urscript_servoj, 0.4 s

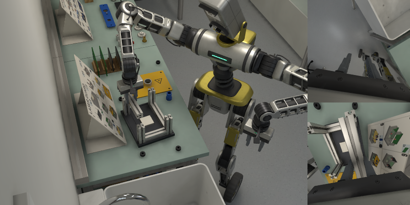R joints -43 128 38 109 -68 71 -16, 416 -288 182, 0 0 -100, 83 -56 0, 30. L joints 125 70 -124 121 -80 84 46, 360 300 172, 0 0 -100, -2 -100 0, 44. Torso joints 474. Base. Camera 1444 483 1475, -59 -37 -72, -53 85 0
servoj([-0.7544, 2.2294, 0.6570, 1.8965, -1.1794, 1.2399, -0.2823]) # right
rq_move(186) # right
servoj([2.1875, 1.2292, -2.1575, 2.1185, -1.3996, 1.4717, 0.8026]) # left
rq_move(154) # left
set_torso([0.474])
set_base([0.000, 0.000, 0.0000])

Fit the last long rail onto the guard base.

servoj([-0.8046, 2.2423, 0.6349, 1.8960, -1.2144, 1.1748, -0.2584]) # right
rq_move(252) # right
set_base([0.000, 0.000, 0.0003])
